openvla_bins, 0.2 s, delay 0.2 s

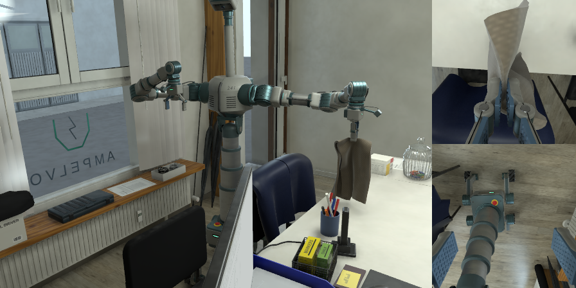R -211 -179 1983, 3 96 28, -87 -11 48, 96. L 615 -28 1681, 4 96 28, -60 25 -76, 4. Base. Camera 1539, -4 -96 -27

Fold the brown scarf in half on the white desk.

128 128 128 128 128 128 255 128 128 128 128 128 128 0 128 128 128
